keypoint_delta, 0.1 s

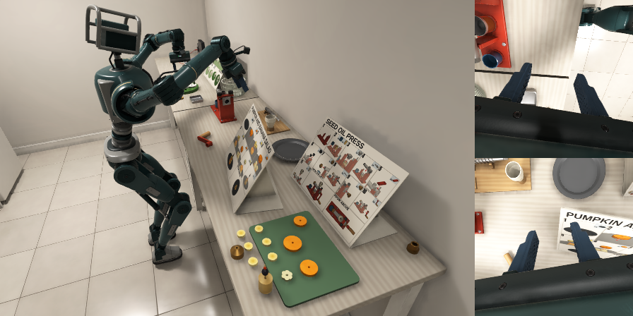R -1 437 1216, 37 91 20, 49 0 -87, 47. L -339 495 1637, 0 100 0, -98 0 -18, 62. Base. Camera 785, -3 55 83, 100 5 0

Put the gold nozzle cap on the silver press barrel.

R500500500500500500500500500 L500500500 B497480504
